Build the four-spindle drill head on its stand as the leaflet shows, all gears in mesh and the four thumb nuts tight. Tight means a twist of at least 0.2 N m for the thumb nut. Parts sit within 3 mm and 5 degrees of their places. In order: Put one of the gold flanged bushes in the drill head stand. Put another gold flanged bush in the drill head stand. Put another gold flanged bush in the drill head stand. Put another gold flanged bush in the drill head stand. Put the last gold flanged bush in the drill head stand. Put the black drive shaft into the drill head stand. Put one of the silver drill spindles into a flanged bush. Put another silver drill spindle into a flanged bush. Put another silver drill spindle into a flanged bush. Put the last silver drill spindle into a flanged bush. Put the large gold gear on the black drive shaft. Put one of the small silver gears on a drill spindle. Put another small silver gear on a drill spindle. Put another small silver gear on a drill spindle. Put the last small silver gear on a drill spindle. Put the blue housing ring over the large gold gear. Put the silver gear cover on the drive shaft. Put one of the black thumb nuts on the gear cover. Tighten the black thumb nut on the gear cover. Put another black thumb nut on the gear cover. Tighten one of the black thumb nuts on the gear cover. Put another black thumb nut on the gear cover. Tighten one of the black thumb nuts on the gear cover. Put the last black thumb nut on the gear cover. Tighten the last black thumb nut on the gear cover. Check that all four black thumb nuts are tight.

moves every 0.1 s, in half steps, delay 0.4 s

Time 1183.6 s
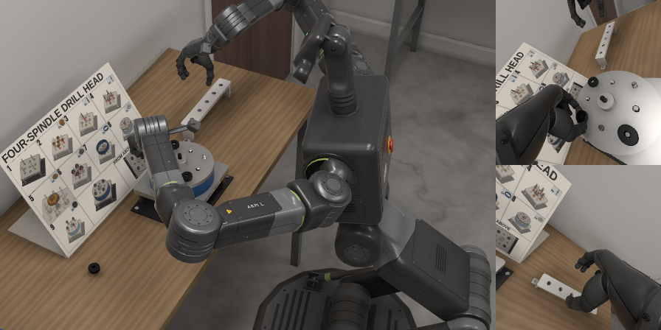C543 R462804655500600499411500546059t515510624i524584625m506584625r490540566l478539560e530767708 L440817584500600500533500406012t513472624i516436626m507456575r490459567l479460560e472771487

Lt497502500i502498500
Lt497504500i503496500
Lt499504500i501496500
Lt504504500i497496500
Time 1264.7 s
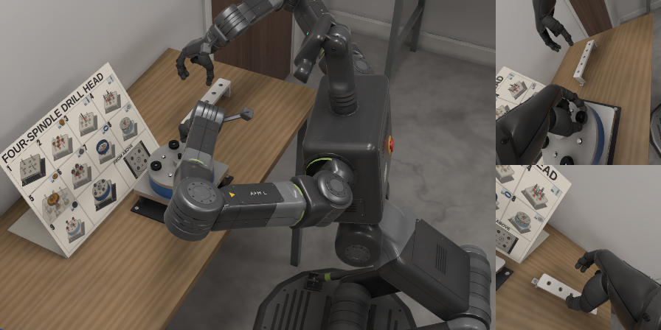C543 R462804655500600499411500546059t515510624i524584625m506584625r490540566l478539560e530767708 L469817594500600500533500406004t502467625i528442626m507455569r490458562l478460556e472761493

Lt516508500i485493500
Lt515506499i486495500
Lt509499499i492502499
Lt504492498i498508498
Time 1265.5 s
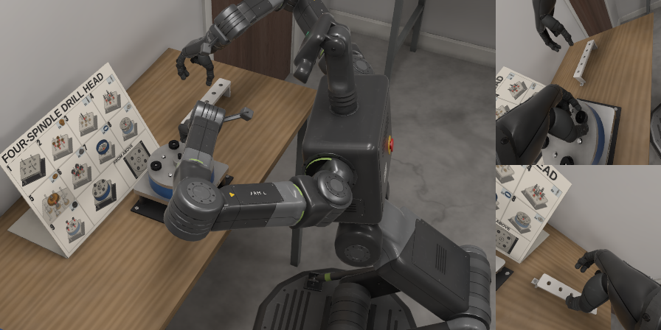C543 R462804655500600499411500546059t515510624i524584625m506584625r490540566l478539560e530767708 L469817595499600500533500406018t516476625i515432626m507455569r490458562l478460556e472761493

Lt496488497i504511497
Lt495487498i505511497
Lt495486498i505512497
Lt495485498i504513497
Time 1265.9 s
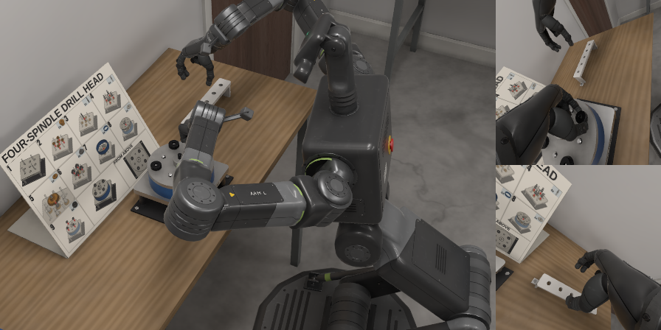C543 R462804655499600499411500546059t515510624i524584625m506584625r490540566l478539560e530767708 L469817595499600500533501406013t515473625i515436626m507455569r490458562l478460556e472761493

Lt498485498i503513497
Lt500485498i501513497
Lt496496500i503502500
Lt496499500i504499500
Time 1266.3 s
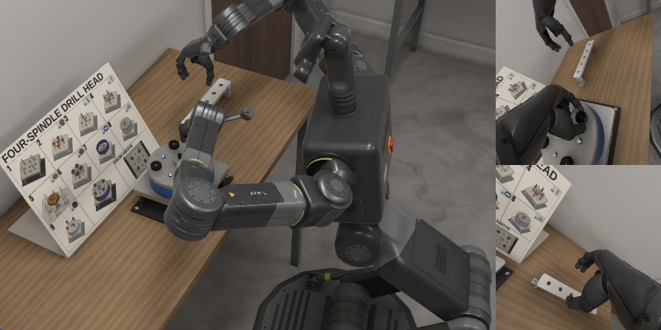C543 R462804655499600499411500546059t515510624i524584625m506584625r490540566l478539560e530767708 L469817595499600500533500406011t509472625i522437626m507455569r490458562l478460556e472761493

Lt495501500i504497500
Lt499503500i501496500
Lt506507500i494493500
Lt514508500i487492500
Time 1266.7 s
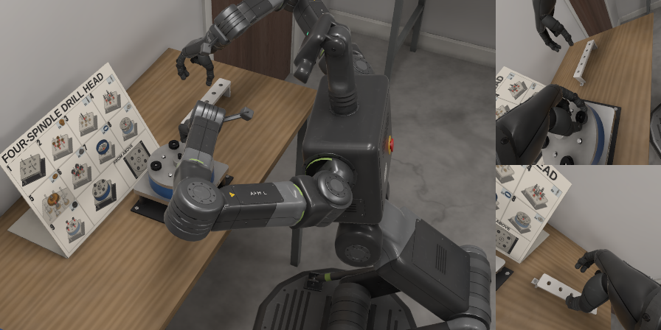C543 R462804655500600499411500546059t515510624i524584625m506584625r490540566l478539560e530767708 L469817594499600500533500406004t502467625i529442626m507455569r490458562l478460556e472761493

Lt516507499i484494499
Lt512502499i489499500
Lt506495499i495506499
Lt502489498i500511498
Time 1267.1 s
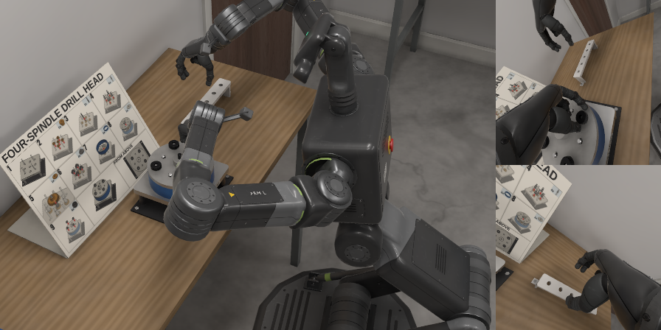C543 R462804655500600499411500546059t515510624i524584625m506584625r490540566l478539560e530767708 L469817595499600500533500406009t500470625i530437626m507455569r490458562l478460556e472761493

Lt501487498i502512498
Lt498489498i502511498
Lt497489498
Lt496489498i503511497
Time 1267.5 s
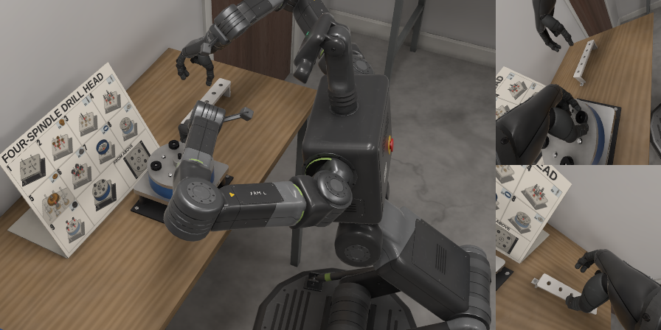C543 R462804655500600499411500546059t515510624i524584625m506584625r490540566l478539560e530767708 L469817595499600500533500406016t516475624i515433626m507455569r490458562l478460556e472761493

Lt496488498i505511497
Lt495486498i506512497
Lt495485498i505513497
Lt497485498i503513497
Lt499485498i501513497
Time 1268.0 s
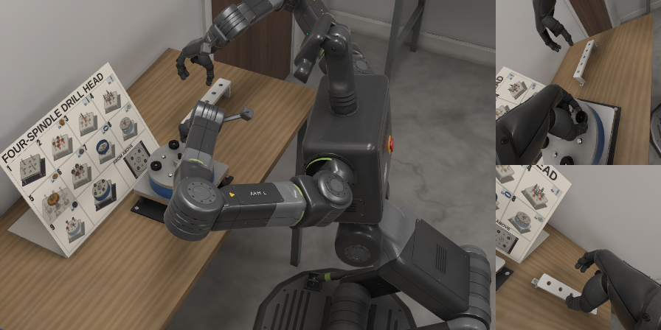C543 R462804655499600499411500546059t515510624i524584625m506584625r490540566l478539560e530767708 L469817595499600500533501406013t514473625i516436626m507455569r490458562l478460556e472761493

hold
Lt496498499i503501499
Lt495501500i505498500
Lt497502500i504496500
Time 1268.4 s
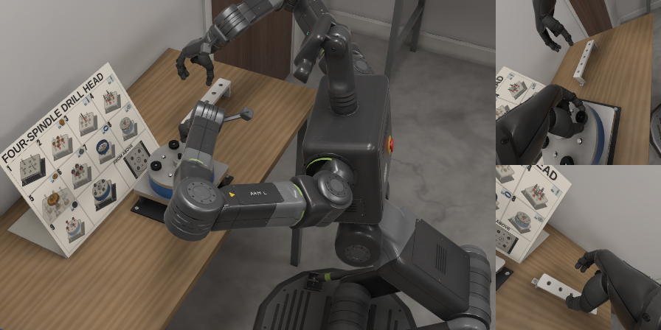C543 R462804655500600499411500546059t515510624i524584625m506584625r490540566l478539560e530767708 L469817595500600500533500406007t505469625i526439626m507455569r490458562l478460556e472761493

Lt503506500i498493500
Lt511508500i489492500
Lt516508500i484493500
Lt514504499i487497500
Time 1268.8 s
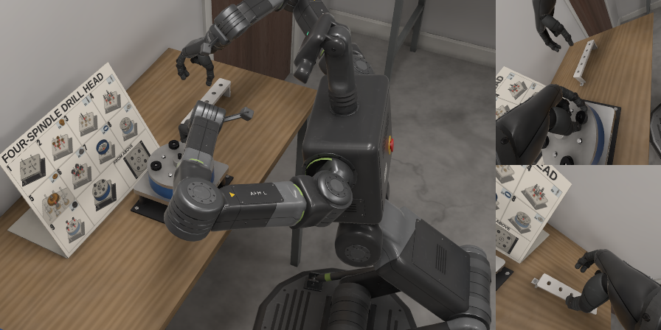C543 R462804655500600499411500546059t515510624i524584625m506584625r490540566l478539560e530767708 L469817595499600500533500406004t499467625i530441625m507455569r490458562l478460556e472761493

Lt508498499i493503499
Lt503491498i499510498
Lt501487498i501513498
Lt498489498i502511498
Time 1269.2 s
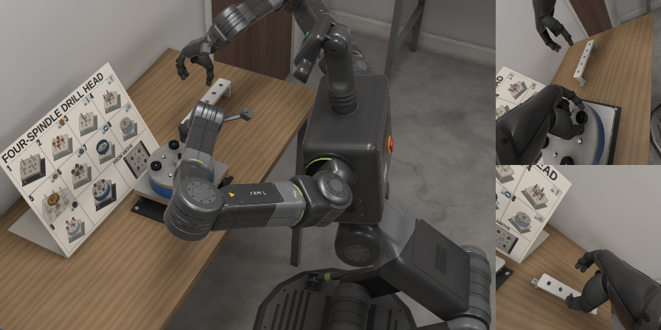C543 R462804655500600499411500546059t515510624i524584625m506584625r490540566l478539560e530767708 L469817595499600500533500406016t509475625i522432626m507455569r490458562l478460556e472761493

hold
Lt497489498i503511497
Lt496488498i504511497
Lt495487498i505512497
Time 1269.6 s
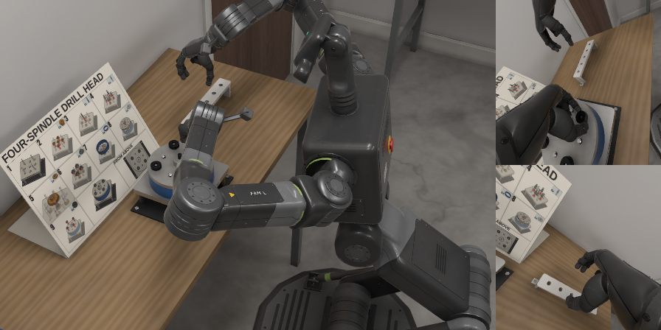C543 R462804655500600499411500546059t515510624i524584625m506584625r490540566l478539560e530767708 L469817595499600500533500406013t516473624i515436626m507455569r490458562l478460556e472761493

Lt495486498i505512497
Lt496485498i504513497
Lt498485498i502513497
Lt500485498i500513497
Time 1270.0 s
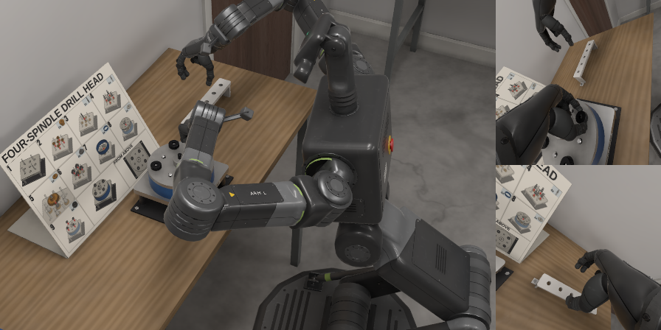C543 R462804655499600499411500546059t515510624i524584625m506584625r490540566l478539560e530767708 L469817595499600500533501406012t513473625i519436626m507455569r490458562l478460556e472761493

Lt496497500i503502500
L500500500t496500500i505499500
Lt496501500i504497500
Lt500504499i500495499
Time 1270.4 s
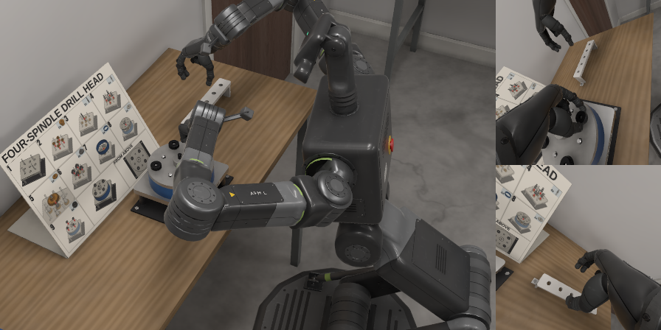C543 R462804655500600499411500546059t515510624i524584625m506584625r490540566l478539560e530767708 L469817595500600500533500406005t503468625i527441626m507455569r490458562l478460556e472761493

Lt508507500i493492500
Lt515509500i486492500
Lt516507500i485494500
Lt511501499i491501499
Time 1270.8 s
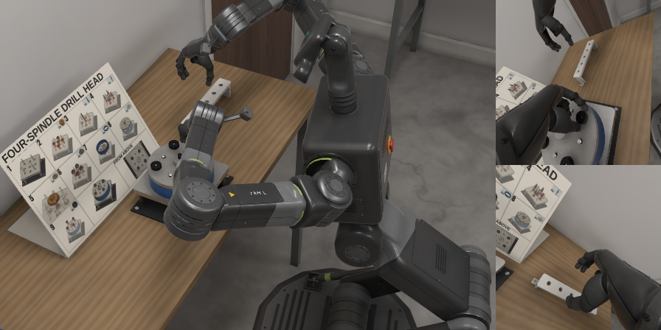C543 R462804655500600499411500546059t515510624i524584625m506584625r490540566l478539560e530767708 L469817595499600500533500406006t498468625i532440626m507455569r490458562l478460556e472761493

Lt505493499i497507499
Lt501488498i500512498
Lt498488498i501512498
hold
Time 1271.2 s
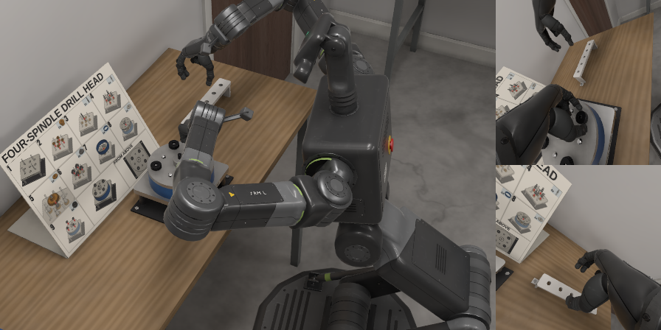C543 R462804655500600499411500546059t515510624i524584625m506584625r490540566l478539560e530767708 L469817595499600500533500406018t514476625i517431626m507455569r490458562l478460556e472761493

Lt497489498i503510498
Lt496488497i504511497
Lt495487497i505511497
Lt495486498i505512497
Lt495485498i504512497
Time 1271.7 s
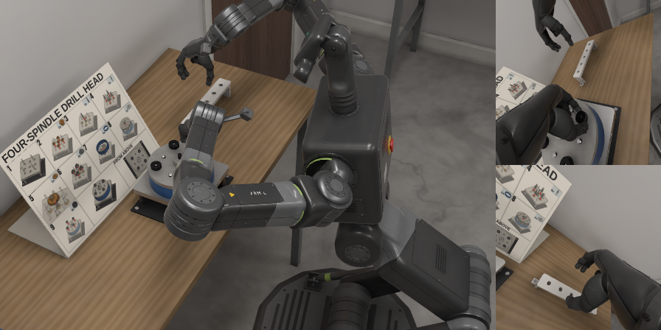C543 R462804655499600499411500546059t515510624i524584625m506584625r490540566l478539560e530767708 L469817595499600500533500406013t515473625i515436625m507455569r490458562l478460556e472761493

Lt497484498i503513497
Li501512497
Lt496495500i504503500
Lt496498500i504500500
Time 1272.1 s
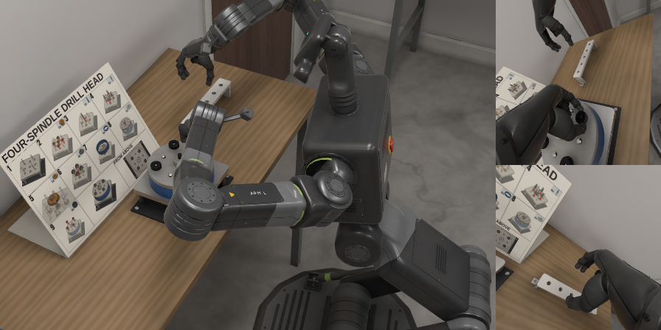C543 R462804655500600499411500546059t515510624i524584625m506584625r490540566l478539560e530767708 L469817595499600500533500406011t510472625i521437626m507455569r490458562l478460556e472761493

Lt495500500i505498500
Lt498502500i501496500
Lt505506500i496493500
Lt513508500i488492500
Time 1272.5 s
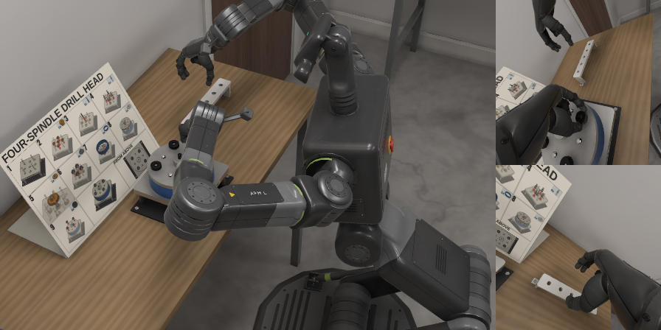C543 R462804655500600499411500546059t515510624i524584625m506584625r490540566l478539560e530767708 L469817595500600500533500406005t502468625i528442626m507455569r490458562l478460556e472761493

Lt517508499i485493500
Lt513503499i488498500
Lt507496499i494504499
Lt502490498i499511498
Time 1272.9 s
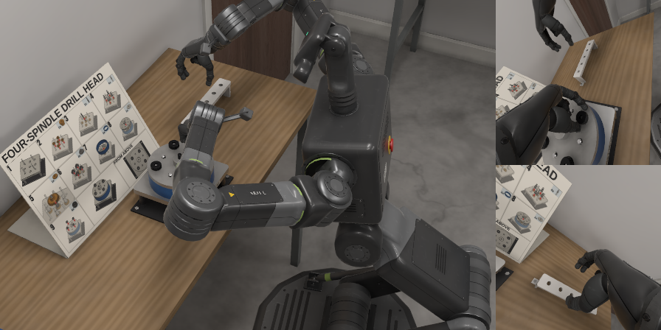C543 R462804655500600499411500546059t515510624i524584625m506584625r490540566l478539560e530767708 L469817595499600500533500406008t499469625i530438626m507455569r490458562l478460556e472761493

Lt500487498i501513498
Lt498489498i502511498
Lt497489498
Lt497488498i504510497
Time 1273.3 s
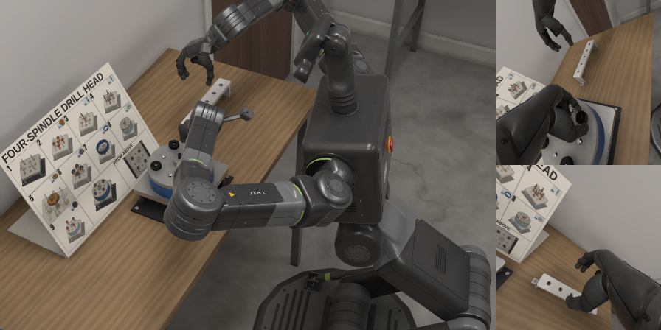C543 R462804655500600499411500546059t515510624i524584625m506584625r490540566l478539560e530767708 L469817595499600500533500406016t516475624i515433626m507455569r490458562l478460556e472761493

Lt496488498i504511497
Lt495486498i505511497
Lt496485498i505512497
Lt497484498i504513497
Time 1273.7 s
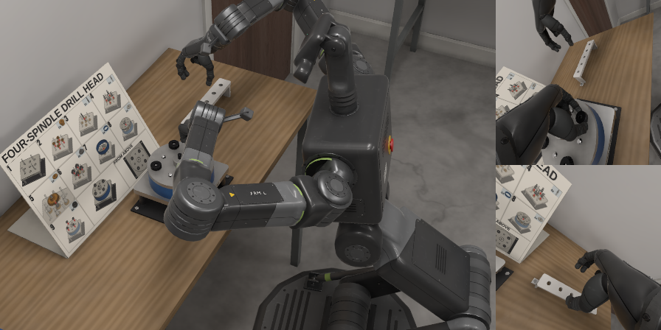C543 R462804655499600499411500546059t515510624i524584625m506584625r490540566l478539560e530767708 L469817595499600500533501406013t515473625i516436626m507455569r490458562l478460556e472761493

Lt498484498i502513497
Li500512497
Lt496497499i503501499
Lt495501500i504498500
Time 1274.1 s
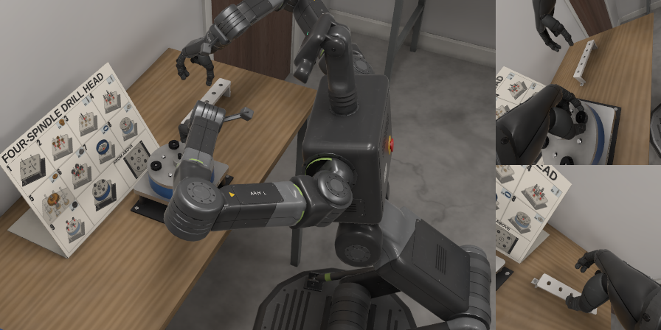C543 R462804655499600499411500546059t515510624i524584625m506584625r490540566l478539560e530767708 L469817595500600500533500406010t508472625i523438626m507455569r490458562l478460556e472761493

Li503496500
Lt502505499i499494500
Lt510508500i491492500
Lt516509500i485493500
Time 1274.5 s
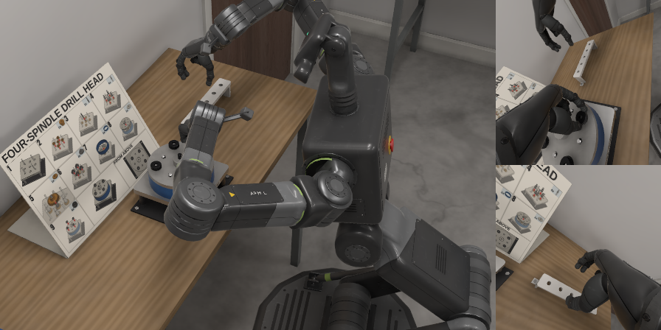C543 R462804655500600499411500546059t515510624i524584625m506584625r490540566l478539560e530767708 L469817595499600500533500406003t501467625i529442626m507455569r490458562l478460556e472761493

Lt515506500i486495500
Lt509499499i492502499
Lt504492498i498508499
Lt501487498i501513498
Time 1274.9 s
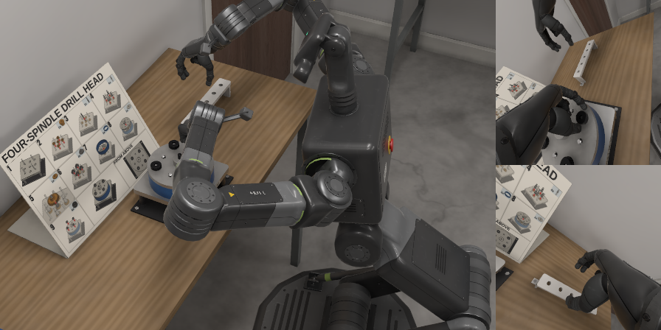C543 R462804655500600499411500546059t515510624i524584625m506584625r490540566l478539560e530767708 L469817595499600500533500406011t502471625i528436625m507455569r490458562l478460556e472761493

Lt498488498i501511498
Li502510498
Lt497489497i503510497
Lt496488497i504511497
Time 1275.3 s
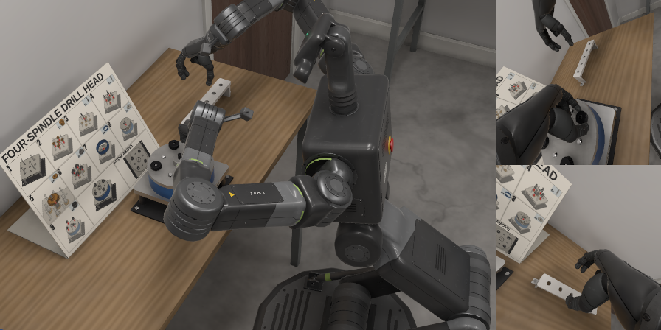C543 R462804655500600499411500546059t515510624i524584625m506584625r490540566l478539560e530767708 L469817595499600500533500406015t516475624i515434625m507455569r490458562l478460556e472761493

Lt496487498i505511497
Lt495486498i505512497
Lt496485498i504513497
Lt497484498i502513497
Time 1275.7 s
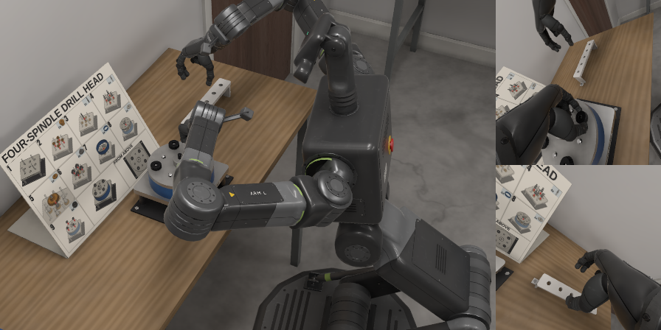C543 R462804655499600499411500546059t515510624i524584625m506584625r490540566l478539560e530767708 L469817595499600500533500406013t514473625i517436625m507455569r490458562l478460556e472761493

Lt500485498i501512497
Lt496496500i503502500
Lt496499500i504499500
Lt495501500i504497500
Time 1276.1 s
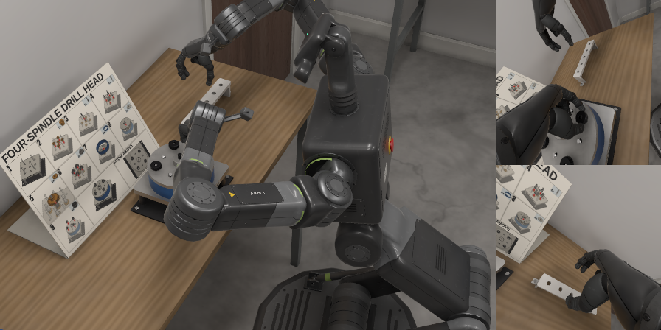C543 R462804655500600499411500546059t515510624i524584625m506584625r490540566l478539560e530767708 L469817595499600500533500406008t505470625i525439626m507455569r490458562l478460556e472761493

L502500499t499503500i501496500
Lt506507500i494493500
Lt514508500i487492500
Lt517507499i485494500
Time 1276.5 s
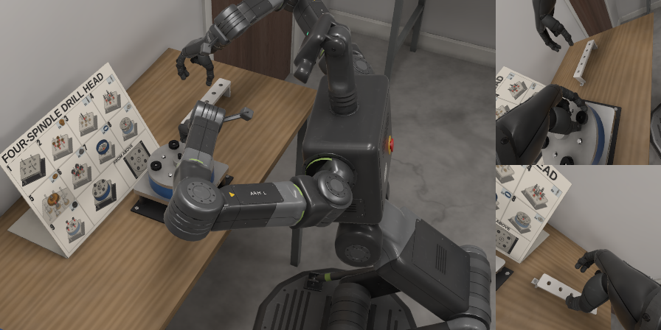C543 R462804655500600499411500546059t515510624i524584625m506584625r490540566l478539560e530767708 L469817595499600500533500406005t499468625i530441626m507455569r490458562l478460556e472761493

Lt512502499i489499500
Lt506495499i496506499
Lt502489498i500511498
Lt501487498i502512498
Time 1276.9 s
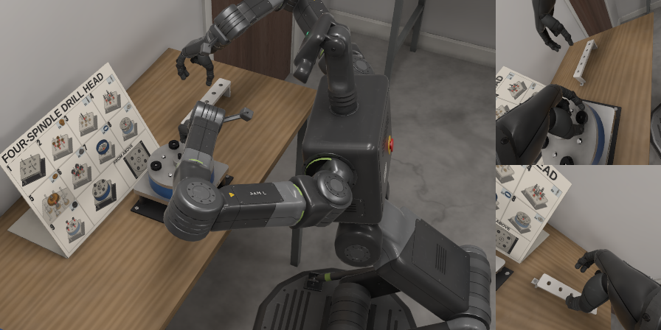C543 R462804655500600499411500546059t515510624i524584625m506584625r490540566l478539560e530767708 L469817595499600500533500406015t508474625i522433626m507455569r490458562l478460556e472761493

Lt498489498i502511498
Lt497489498
Lt496489498i503511497
Lt496488498i505511497
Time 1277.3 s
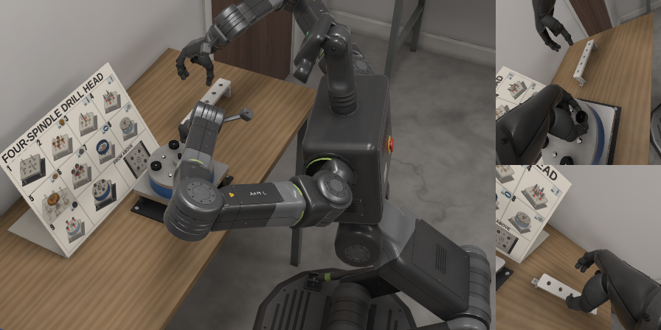C543 R462804655500600499411500546059t515510624i524584625m506584625r490540566l478539560e530767708 L469817594499600500533500406013t516473624i515436625m507455569r490458562l478460556e472761493

Lt495486498i505512497
Lt495485498i504513497
Lt497485498i503513497
Lt499485498i502513497
Lt501486498
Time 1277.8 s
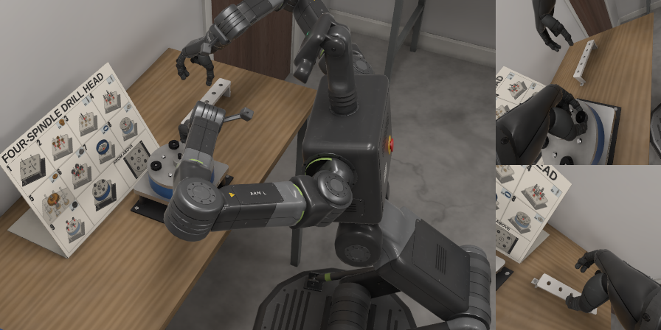C543 R462804655499600499411500546059t515510624i524584625m506584625r490540566l478539560e530767708 L469817595499600500533501406012t513473625i519436626m507455569r490458562l478460556e472761493

Lt496498499i503501499
Lt495501500i504498500
Lt497503500i503496500
Lt503506500i498493500
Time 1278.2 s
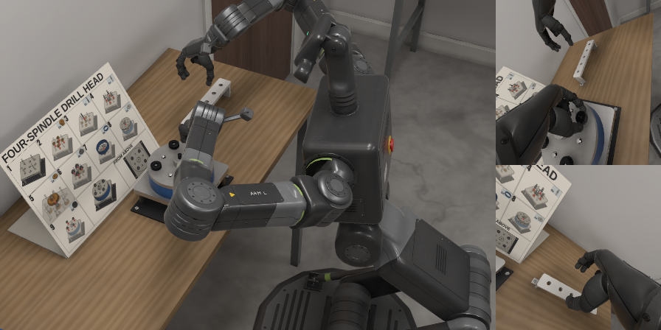C543 R462804655500600499411500546059t515510624i524584625m506584625r490540566l478539560e530767708 L469817595499600500533500406006t503468625i527441626m507455569r490458562l478460556e472761493

Lt511508500i490492500
Lt516508500i485493500
Lt514504500i487497500
Lt508497499i493503499
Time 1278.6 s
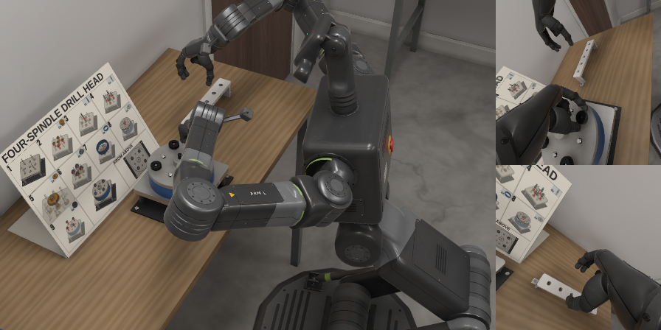C543 R462804655500600499411500546059t515510624i524584625m506584625r490540566l478539560e530767708 L469817595499600500533500406006t498468625i532440626m507455569r490458562l478460556e472761493

Lt503491498i498509498
Lt501487498i501513498
Lt498488498
Li502511498
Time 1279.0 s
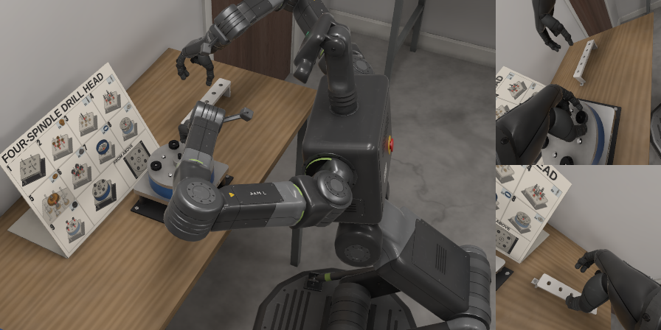C543 R462804655500600499411500546059t515510624i524584625m506584625r490540566l478539560e530767708 L469817595499600500533500406018t514476625i517432626m507455569r490458562l478460556e472761493

Lt496489497i503511497
Lt496488497i504511497
Lt495487498i505512497
Lt495486498i505512497
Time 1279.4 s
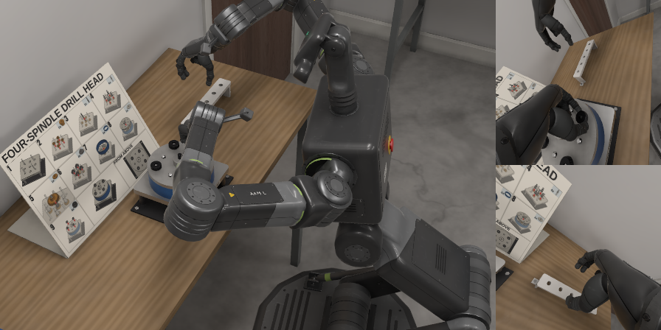C543 R462804655500600499411500546059t515510624i524584625m506584625r490540566l478539560e530767708 L469817595499600500533500406013t516473625i515436626m507455569r490458562l478460556e472761493

Lt496485498i504513497
Lt498485498i503513497
Lt500485498
Lt496497500i503502500
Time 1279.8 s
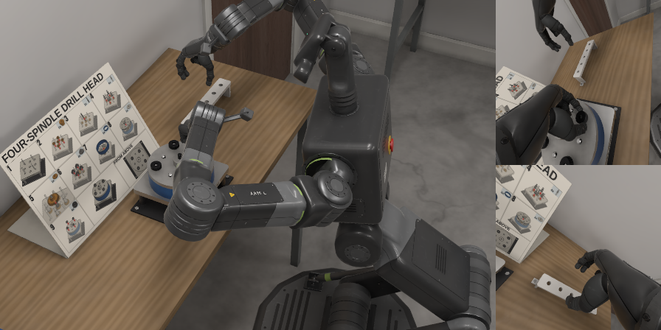C543 R462804655500600499411500546059t515510624i524584625m506584625r490540566l478539560e530767708 L469817595499600500533501406012t512473625i519436626m507455569r490458562l478460556e472761493

Lt495500500i504498500
Lt496501500i504497500
Lt501504499i500495499
Lt508507500i493493500
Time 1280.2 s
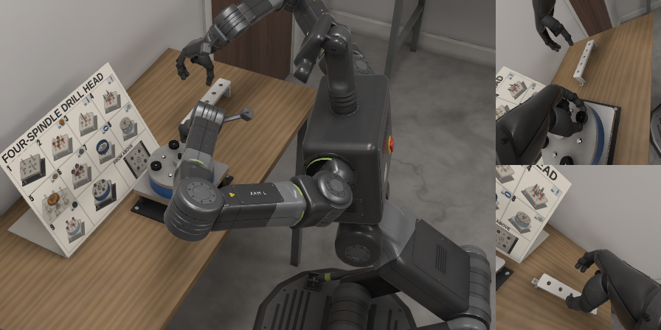C543 R462804655500600499411500546059t515510624i524584625m506584625r490540566l478539560e530767708 L469817595499600500533500406005t503468625i528442626m507455569r490458562l478460556e472761493

Lt515509500i486492500
Lt515507499i485495500
Lt510501499i490500499
Lt505493499i497507499
